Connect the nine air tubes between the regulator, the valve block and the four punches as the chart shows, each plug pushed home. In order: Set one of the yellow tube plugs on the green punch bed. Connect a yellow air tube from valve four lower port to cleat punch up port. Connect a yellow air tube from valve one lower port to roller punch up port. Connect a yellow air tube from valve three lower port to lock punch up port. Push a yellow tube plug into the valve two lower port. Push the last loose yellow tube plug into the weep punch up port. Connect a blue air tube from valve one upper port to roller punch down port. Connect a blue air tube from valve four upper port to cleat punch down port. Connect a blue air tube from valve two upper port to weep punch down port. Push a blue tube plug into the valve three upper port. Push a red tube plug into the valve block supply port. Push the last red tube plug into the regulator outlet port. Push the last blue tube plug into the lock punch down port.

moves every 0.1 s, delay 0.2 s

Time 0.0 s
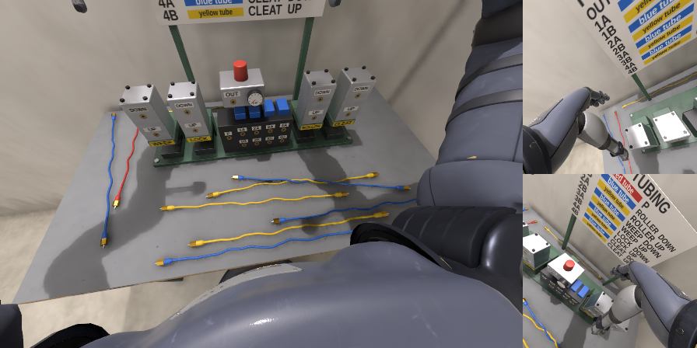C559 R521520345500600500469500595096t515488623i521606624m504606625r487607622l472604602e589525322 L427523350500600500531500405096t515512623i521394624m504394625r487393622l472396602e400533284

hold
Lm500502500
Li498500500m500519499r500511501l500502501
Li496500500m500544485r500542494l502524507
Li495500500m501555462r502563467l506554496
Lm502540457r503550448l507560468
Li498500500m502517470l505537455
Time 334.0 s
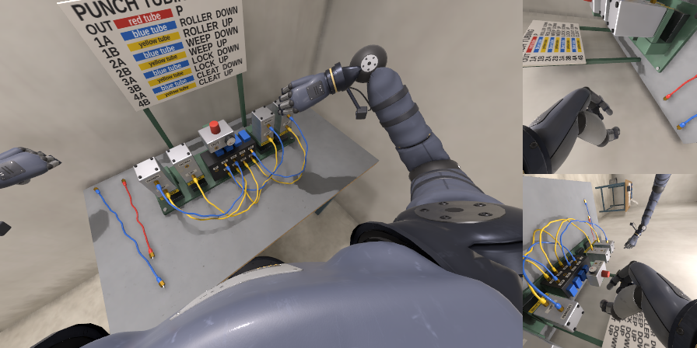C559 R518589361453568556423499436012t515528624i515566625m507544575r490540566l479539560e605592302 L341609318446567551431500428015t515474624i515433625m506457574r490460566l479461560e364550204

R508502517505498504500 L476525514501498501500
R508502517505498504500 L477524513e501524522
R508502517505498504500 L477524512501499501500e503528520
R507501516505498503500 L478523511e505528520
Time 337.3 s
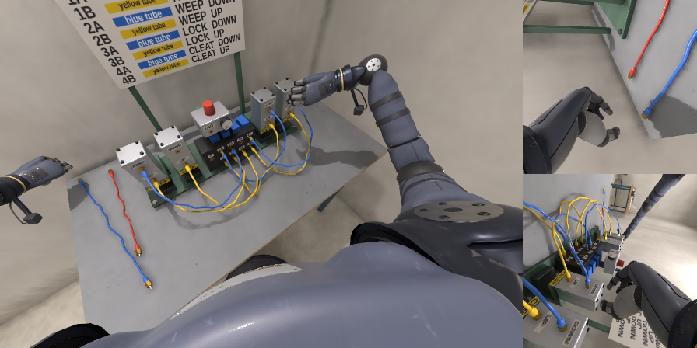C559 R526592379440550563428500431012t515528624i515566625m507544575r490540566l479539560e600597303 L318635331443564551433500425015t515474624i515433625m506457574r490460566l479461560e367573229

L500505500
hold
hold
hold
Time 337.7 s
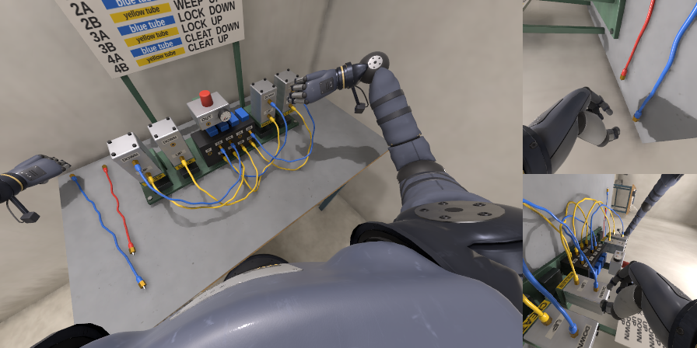C559 R526590379440550563428500431012t515528624i515566625m507544575r490540566l479539560e600596303 L318633331443564551433500425015t515474624i515433625m506457574r490460566l479461560e367572228

L500500500
hold
L500502500
L500505500
L500509501
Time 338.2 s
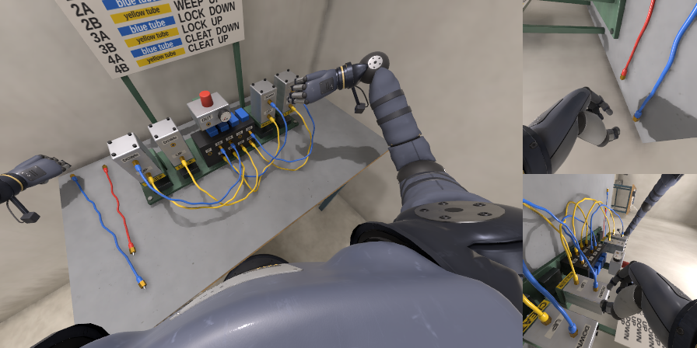C559 R526590379440550563428500431012t515528624i515566625m507544575r490540566l479539560e600596303 L318633331443564551433500425015t515474624i515433625m506457574r490460566l479461560e367572228

L500511502e504512504
L499514502e506516506
L498516501e507516507
L499516500e507515507
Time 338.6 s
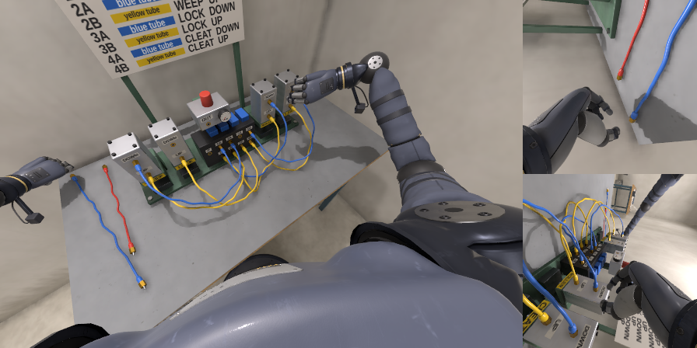C559 R526590379440550563428500431012t515528624i515566625m507544575r490540566l479539560e600596303 L318636332443564551433500425015t515474624i515433625m506457574r490460566l479461560e368575230

L500515500e507515506
L500514500e507513506
L500513500e506511507
L499510500e505509506
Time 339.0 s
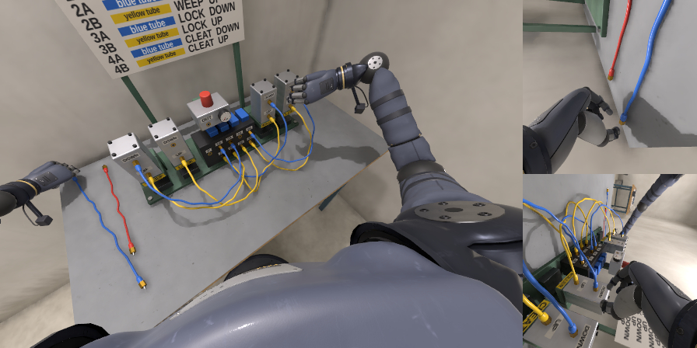C559 R526591379440550563428500431012t515528624i515566625m507544575r490540566l479539560e600596303 L317644332443564551433500425015t515474624i515433625m506457574r490460566l479461560e371582233

L500507500e504507504
L501504500500501500500e502504502
L500501500
hold
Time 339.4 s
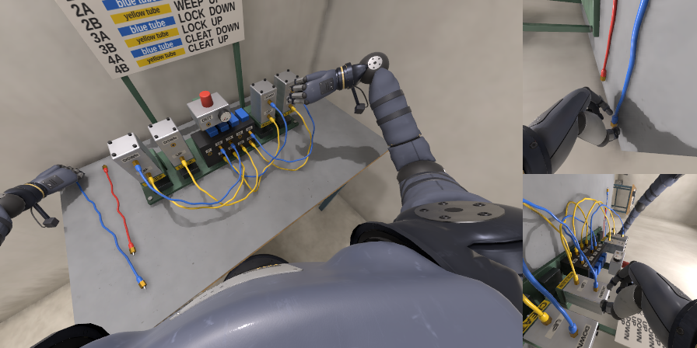C559 R526591379440550563428500431012t515528624i515566625m507544575r490540566l479539560e600596303 L317648332443564551433500425015t515474624i515433625m506457574r490460566l479461560e373586235

hold
Lt500496500i500503500
L500501501t500489500i501511500
Lt501494499i501505499
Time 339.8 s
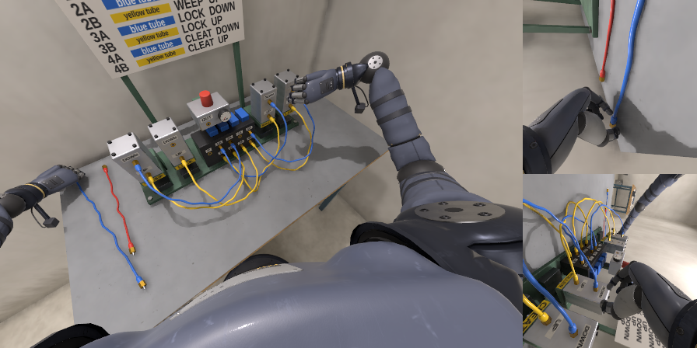C559 R526590379440550563428500431012t515528624i515566625m507544575r490540566l479539560e600596303 L317648332443564552433500426014t515474624i515433625m506457574r490460566l479461560e373586235

Lt500498500i500501500
Lt500499500i500502500
Lt501490497i501511497m500500498r500500498l500500499
Lt502482494i503519494m500500497r500500497l501500497
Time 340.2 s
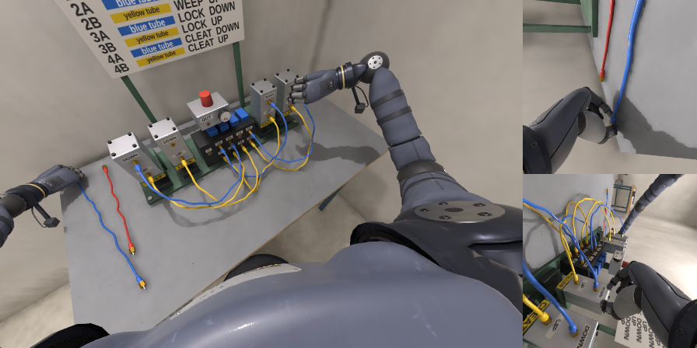C559 R526590379440550563428500431012t515528624i515566625m507544575r490540566l479539560e600596303 L317649332443564552433500426005t515468624i516438625m506457574r490460566l479461560e373586236

Lt501485495i502514495m500500497
Lt500492498i501507498m500500497r500500497l501499497
Lt501492498m500500497r500500497l501500497
L500499499m500500497
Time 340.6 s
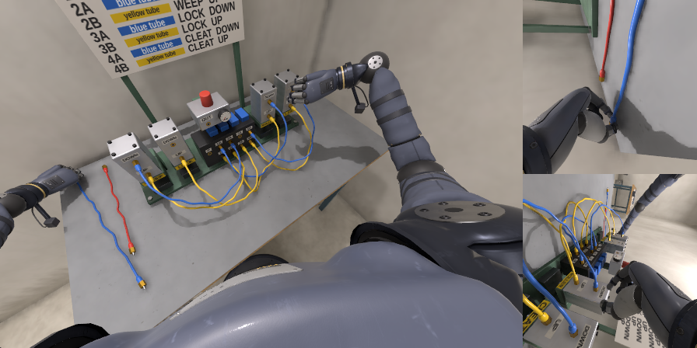C559 R526590379440550563428500431012t515528624i515566625m507544575r490540566l479539560e600596303 L317649332443564552433500426001t515465624i516442625m506457571r490460563l479461557e373586236

L502495499501501501500m500500497r500499497l500500498
L504490499502502502500
L506484498502503503500m500500497r500499497l500499498
L510480497503504503500e494496479
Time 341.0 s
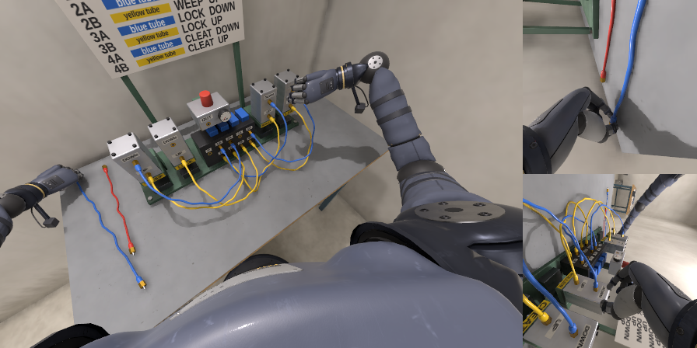C559 R526590379440550563428500431012t515528624i515566625m507544575r490540566l479539560e600596303 L318647332443563553432500427001t515465624i516442625m506456567r490460559l479461554e373586234

L511477495504505503500m500500497r500499498e495497476
L511475494505505504500m500499498l500499499
L512475494505505504500
L514476494504506503500
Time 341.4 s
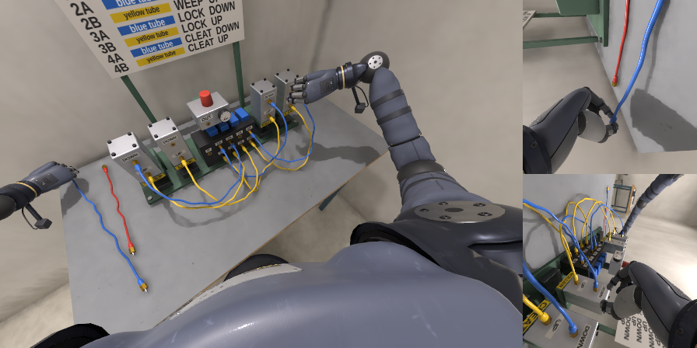C559 R526590379440550563428500431012t515528624i515566625m507544575r490540566l479539560e600596303 L322638331444558559428500431001t515465624i516442625m506456564r490459557l479460552e371584226

L514476493504506503500m500499499r500499499l500499499e498495480
L514477492505506503500e500499480
L515479492505506503500t501491497i502509497r499499499e501500480
L516480492505505503500t501492497i501507497e501499481
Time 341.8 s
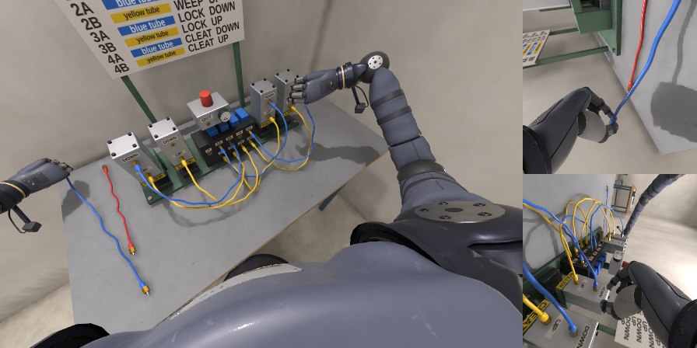C559 R526590379440550563428500431012t515528624i515566625m507544575r490540566l479539560e600596303 L328627328446550567422500437002t515465624i516442625m506455563r490458556l478459551e369581216

L519482491504505502500e502501480
L521482490504506502500e504503480
L521482491505506502500t501491497i501509497e505505482
L519482491505506502500t501489497i502511497e505504483
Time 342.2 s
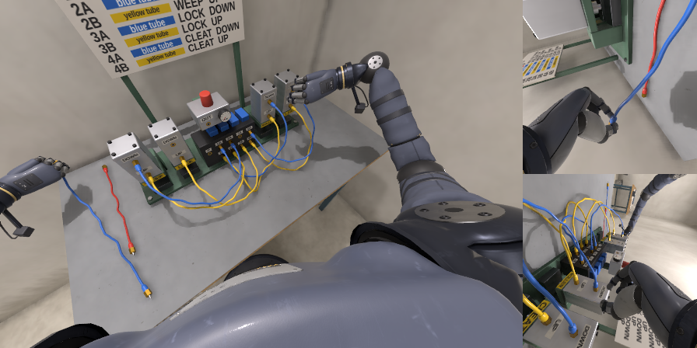C559 R526590379440550563428500431012t515528624i515566625m507544575r490540566l479539560e600596303 L336618325450544575417501444002t515465623i516442625m506454563r489457556l478458551e370580207

L520483491504506502500t501487496i502513496e506505485
L520482491504505502500t501492498i501507498r500499500e506504485
L520482491505505502500e504502485
L520482491505506502500e504501486
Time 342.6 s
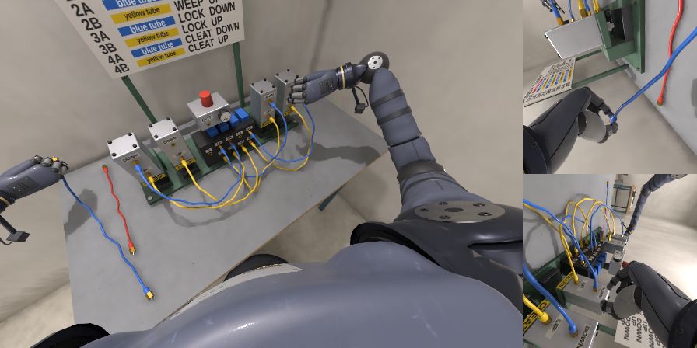C559 R526591379440550563428500431012t515528624i515566625m507544575r490540566l479539560e600596303 L345610321455537582413502452002t515465624i516442625m506455562r489457556l478458551e372583199

L519481492504506502500e506506489
L519481492504506502500i501508497e508509490
L519481492504506502500
L519480492505505503500
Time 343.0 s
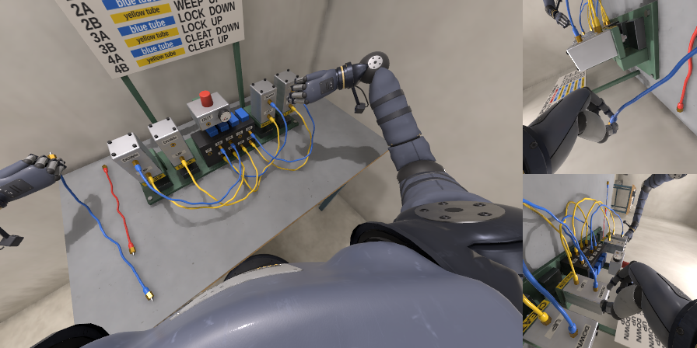C559 R526590379440550563428500431012t515528624i515566625m507544575r490540566l479539560e600596303 L354602318461529587409502459002t515465624i516442625m506455562r490457556l478458551e374583193

L520482491505505502500
L520484491504506502500
L522486491503507502500
L523488490503506501500e505502491
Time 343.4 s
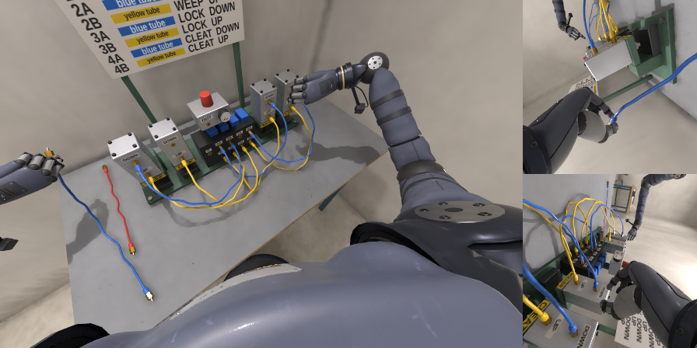C559 R526591379440550563428500431012t515528624i515566625m507544575r490540566l479539560e600596303 L363593314468522592406501467002t515465624i516442625m506455562r490457556l478458551e377586188

L524489490502506501500
L525490491502507501500
L525492493501508500500
L526494494500508500500
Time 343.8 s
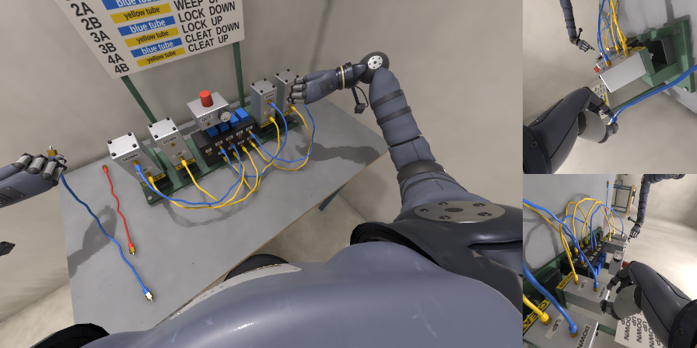C559 R526590379440550563428500431012t515528624i515566625m507544575r490540566l479539560e600596303 L372588310475518595403500475002t515465624i516442625m506455562r490457556l478458551e379587184

L527494494500508500500e500498496
L528495494500508499500e500497496
L528496494500507500500
L527496494500507500500
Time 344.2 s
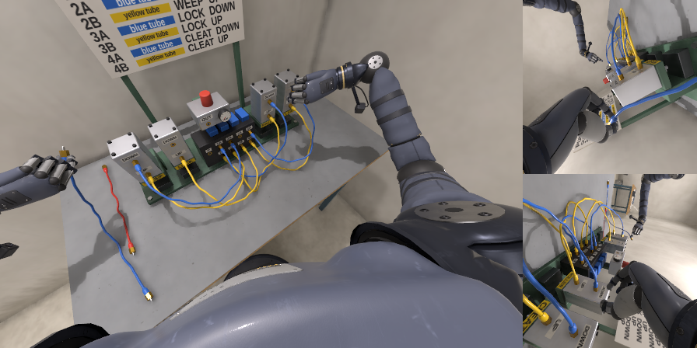C559 R526590379440550563428500431012t515528624i515566625m507544575r490540566l479539560e600596303 L386585307488517598401500488002t515465624i516442625m506455562r490457556l478458551e381587183

L526496494500508500500
L527496494500508500500e499498500
L528496494500508500500e498497499
L528495493500508500500e499498500
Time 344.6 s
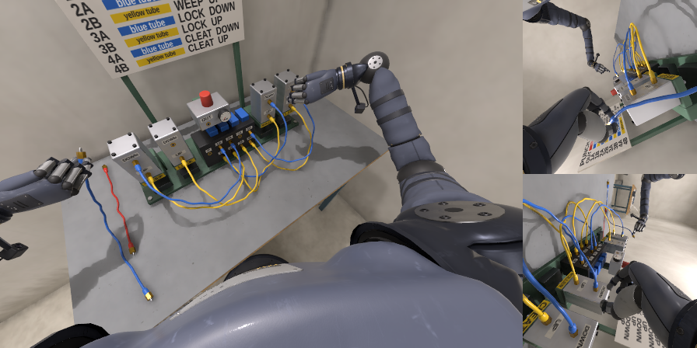C559 R526590379440550563428500431012t515528624i515566625m507544575r490540566l479539560e600596303 L398583305499517599400500499002t515465624i516442625m506455562r490457556l478458551e381588182

L527495492500508500500e499499501
L527496493500508500500e498498501
L527498496500507500500e496496504
L527498498499506500500e494494506
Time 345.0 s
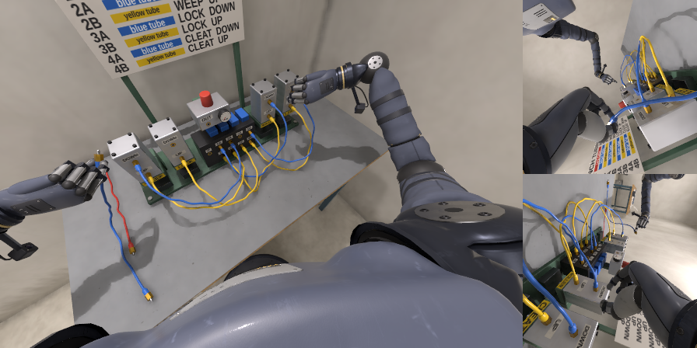C559 R526590379440550563428500431012t515528624i515566625m507544575r490540566l479539560e600596303 L411581302511517598401500511002t515465624i516442625m506455562r490457556l478458551e381587182

L527501499499506500500e493493507
L526503500498505500500
L526505501498504500500
L527507503498503500500
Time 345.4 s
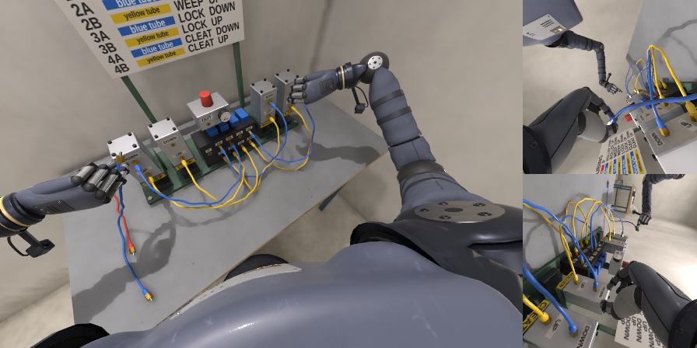C559 R526591379440550563428500431012t515528624i515566625m507544575r490540566l479539560e600596303 L423581301519519596402500520002t515465624i516442625m506455562r490457556l478458551e378584184

L528509505497503501500t502491497e486483518
L527510506497503501500t502488496i502510496e485481522
L527509505497502501500t502486495i502512495e488487522
L526508505497502501500t502484494i502515494
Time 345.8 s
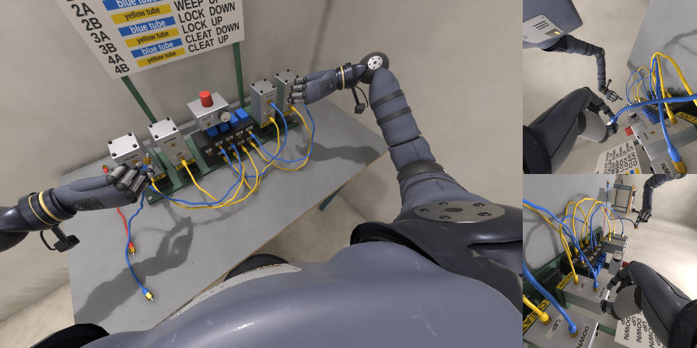C559 R526591379440550563428500431012t515528624i515566625m507544575r490540566l479539560e600596303 L435585303524523594403499524002t515465624i516442625m506455562r490457556l478458551e373579190

L527507505497502501500t503482494i503516494
L527508506497502501500t503480493i503518493
L527508506497502500500
L527509504497502500500t503480492i504520492
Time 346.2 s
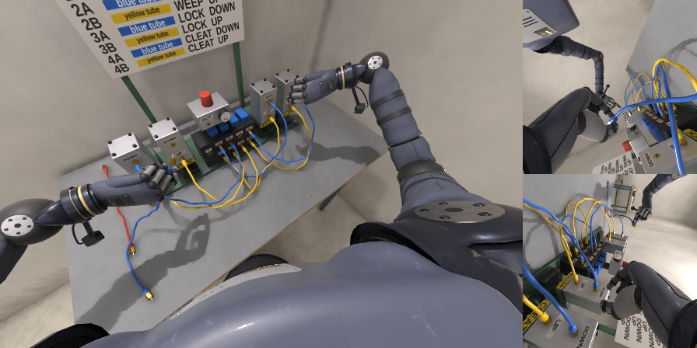C559 R526591379440550563428500431012t515528624i515566625m507544575r490540566l479539560e600596303 L447589305526527593404499527001t515464624i516442624m506454562r490457556l478458551e369577201

L528509503497502501500i504520492
L528509503497503501500
L527509504497503501500
L525509505497502501500t507486495i495517492
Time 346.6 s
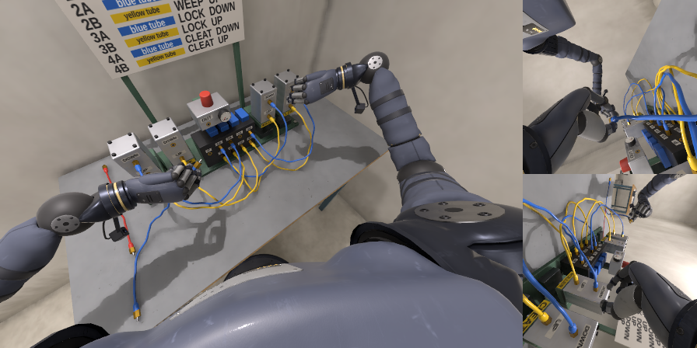C559 R526591379440550563428500431012t515528624i515566625m507544575r490540566l479539560e600596303 L459593307528531591405500530000t513462623i524443625m506454562r490457556l478458551e371586212

L524508503497502501500t509484494i497519491
L522507502497502501500t509485495i498517493
L517506501t507486495i498515494
L512504501499501500500t505493498i492508497
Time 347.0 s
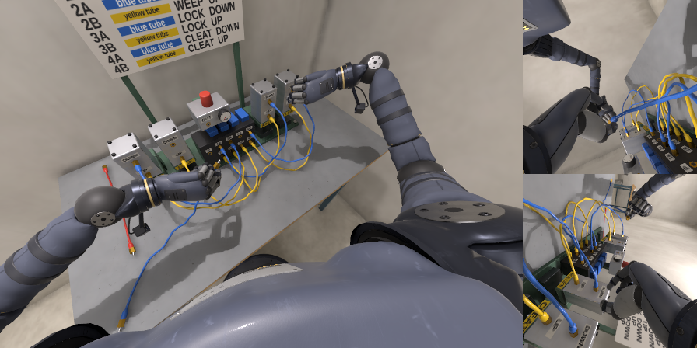C559 R526591379440550563428500431012t515528624i515566625m507544575r490540566l479539560e600596303 L470597309531536588406500533000t515463623i525444625m506454562r490457556l478458551e377596222

L507503500i499508497
R500500500 L502500500499500500500i501507498
Lt500492497
hold
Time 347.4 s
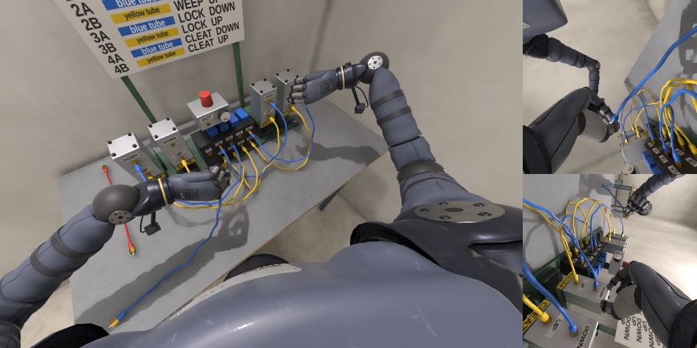C559 R526591379440550563428500431012t515528624i515566625m507544575r490540566l479539560e600596303 L475599309532537587406500534002t519465624i516442625m506455562r490457556l478458551e381601227

Lt499491497i501509497
hold
hold
L500501499
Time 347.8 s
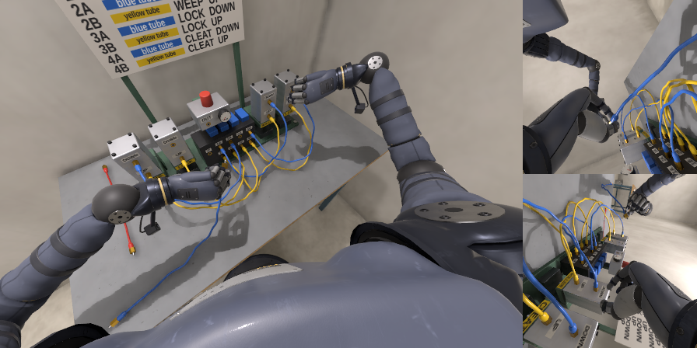C559 R526591379440550563428500431012t515528624i515566625m507544575r490540566l479539560e600596303 L475599309532538587406500534002t518465624i516442625m506455562r490457556l478458551e381601227

hold
hold
hold
L503502502499499500500
L506504504498497500500t499491498
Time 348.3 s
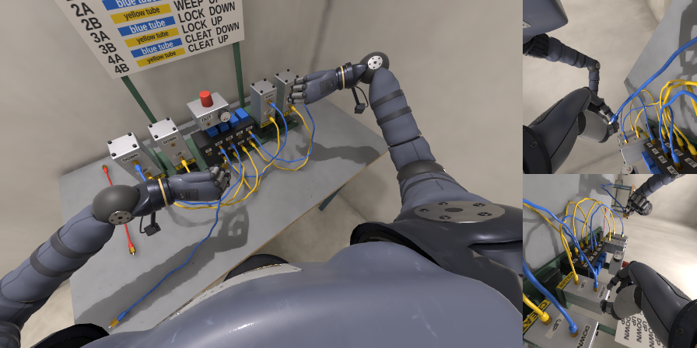C559 R526591379440550563428500431012t515528624i515566625m507544575r490540566l479539560e600596303 L475599309532538587406500534001t518465624i516442625m506455562r490457556l478458551e381601227

L509505507497495501500
L512506510496494501500
L516507512496494501500
L519508513495493501500
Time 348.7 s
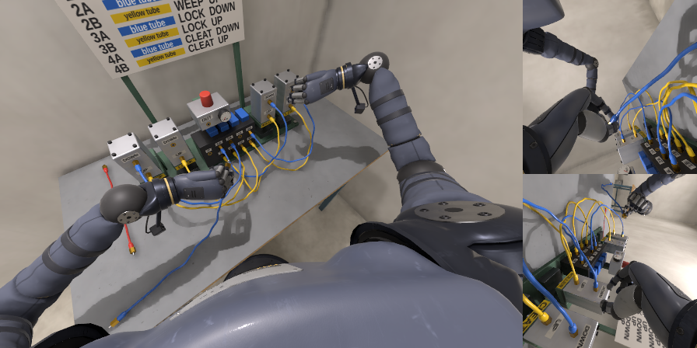C559 R526591379440550563428500431012t515528624i515566625m507544575r490540566l479539560e600596303 L477601311528540587405500530002t517465624i516442625m506455562r490457556l478458551e384604230

L519507513495492501500t500490497i502511497
L518507513495492501500t500488496i502513496
L518507512495493501500t501486495i503514494
L517508512495493501500t501489496i502511495
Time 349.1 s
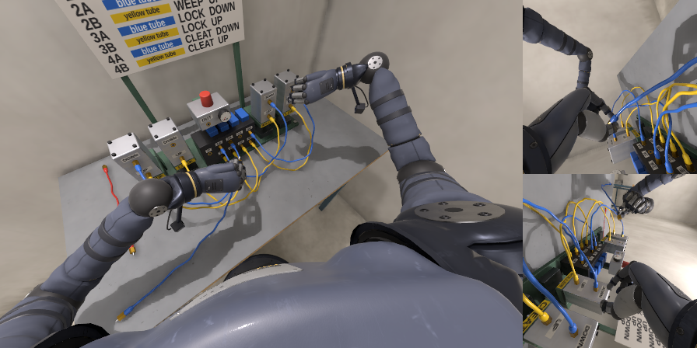C559 R526591379440550563428500431012t515528624i515566625m507544575r490540566l479539560e600596303 L484604317518547587402501520001t516465624i516442625m506455562r490457556l478458551e396613238

L517509512494493501500t501492497i501508497
L517509513494492501500
L516508513495492501500t501490497i501510497
L513507513496492500500t501487496i502512496
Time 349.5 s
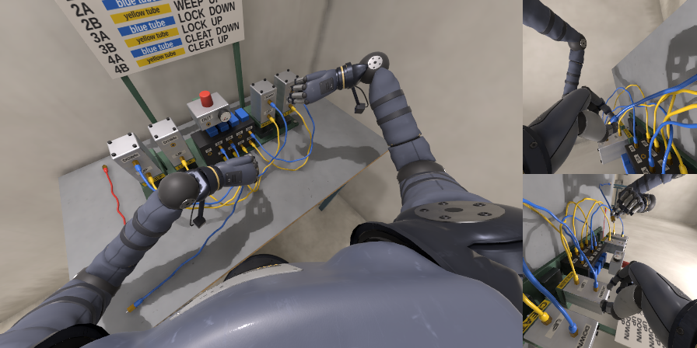C559 R526591379440550563428500431012t515528624i515566625m507544575r490540566l479539560e600596303 L491608322508554584400501509002t516465624i516442625m506454562r490457556l478458551e409619246

L509506513496492500500t501490497i502510497
L506507512496492500500t501491497i502509497
L504506512496492500500i501509497
L502505512496492499500e511500508
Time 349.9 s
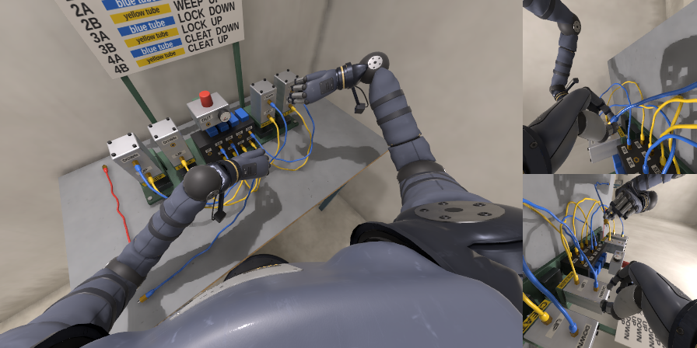C559 R526591379440550563428500431012t515528624i515566625m507544575r490540566l479539560e600596303 L496612328499559580400501498001t516465624i516442625m506455562r490457556l478458551e420622251

L500503512497492499500e506498510
L499504512497492499500e506497509
L499504512497491499500e509499506
L499504511497491499500
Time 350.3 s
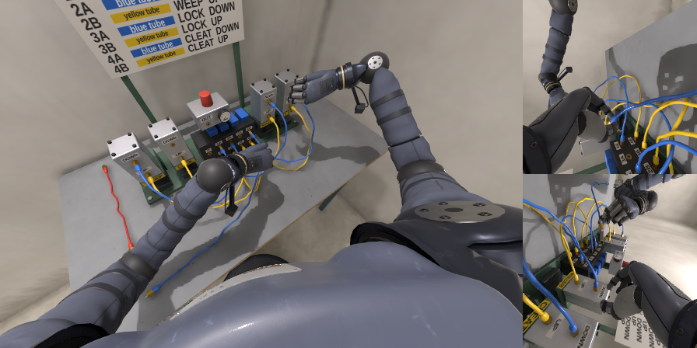C559 R526590379440550563428500431012t515528624i515566625m507544575r490540566l479539560e600596303 L497614334489565575401501485002t516465624i516442625m506455562r490457556l478458551e425622254

L498505511497492499500
L497505513497492499500
L497504514497491500500
L496505514497491500500
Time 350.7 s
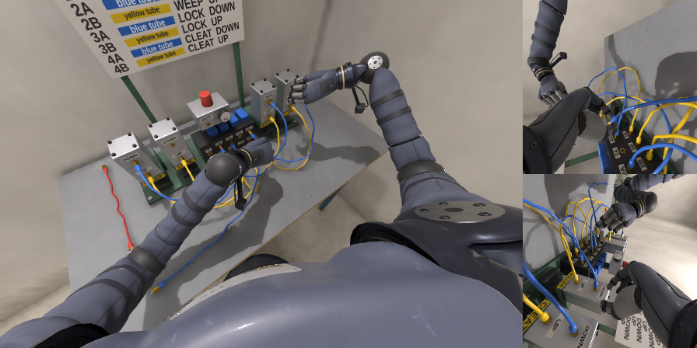C559 R526590379440550563428500431012t515528624i515566625m507544575r490540566l479539560e600596303 L496617339480568570404501472002t515465624i516442625m506455562r490457556l478458551e430622257

L497506513497492499500t501490497i502510497
L497506513497492499500t501491497i502509497
L496505513497492499500e504495509
L495505513497492499500i501509497e497492512
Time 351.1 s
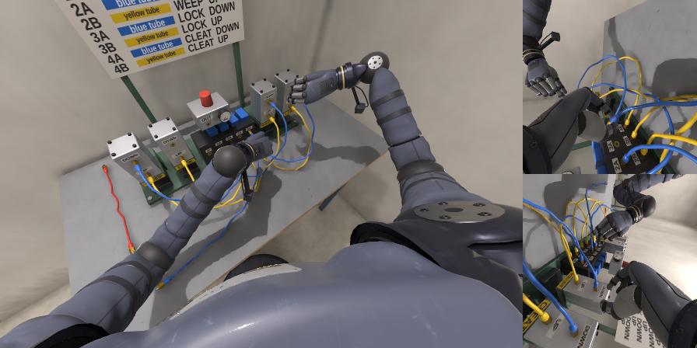C559 R526591379440550563428500431012t515528624i515566625m507544575r490540566l479539560e600596303 L495619344473572564408500461002t515465624i516442625m506455562r490457556l478458551e435621259

L492506516498493499500e497493511
L490508518498493499500
L490508518498494498500
L490508516498495498500
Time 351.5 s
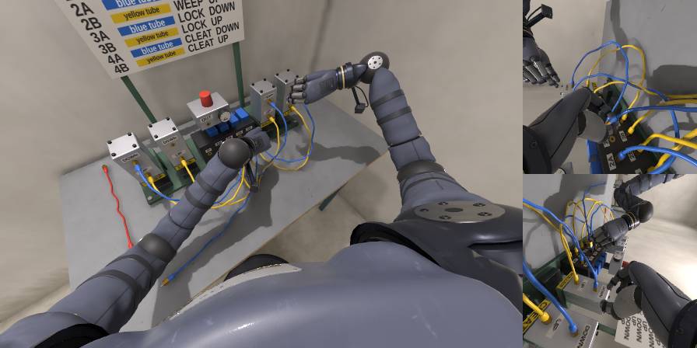C559 R526591379440550563428500431012t515528624i515566625m507544575r490540566l479539560e600596303 L492622351466575557414500449002t515465624i516442625m506455562r490457556l478458551e435619264

L491506512499496499500
L493504508499497500500
hold
hold
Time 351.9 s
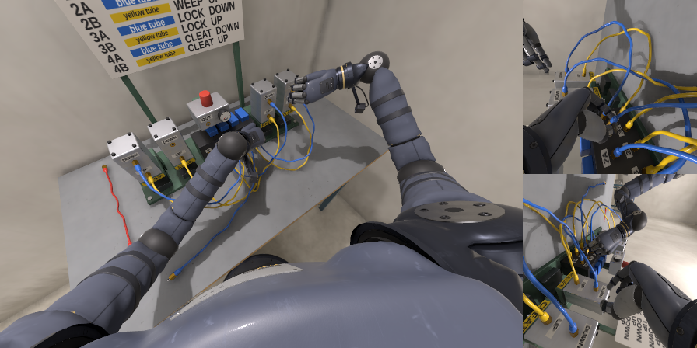C559 R526590379440550563428500431012t515528624i515566625m507544575r490540566l479539560e600596303 L487626358463577552418500442002t515465624i516442625m506455562r490457556l478458551e436617266

hold
hold
L499500500500500499500
L498499501499499499500t502489497i501510496
